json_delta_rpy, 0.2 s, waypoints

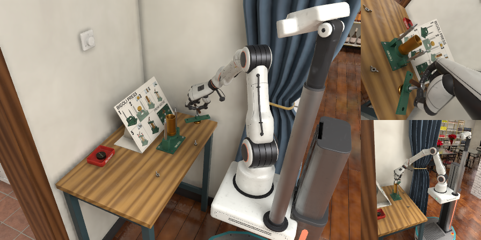R 498 -431 1009, 15 -33 -93, 91 41 0, 4, tips 25 49 154, 27 85 157, 9 63 89, -14 60 80, -31 59 72. Base. Camera -30 911 1889, 36 -75 -55, -90 -43 0

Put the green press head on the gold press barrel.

{"arm": {"position": {"x": 4.2, "y": 8.7, "z": 54.5}, "rotation": {"roll": 0.1, "pitch": -0.3, "yaw": -0.7}, "grip": 0.00, "thumb": {"thumb_x": 1.4, "thumb_y": 17.5, "thumb_z": -8.1}, "index": {"index_x": 1.8, "index_y": -18.9, "index_z": -10.1}, "middle": {"middle_x": 0.0, "middle_y": 0.5, "middle_z": -0.5}, "ring": {"ring_x": 0.3, "ring_y": -0.2, "ring_z": 0.3}, "little": {"little_x": 0.4, "little_y": 0.2, "little_z": -0.4}}}
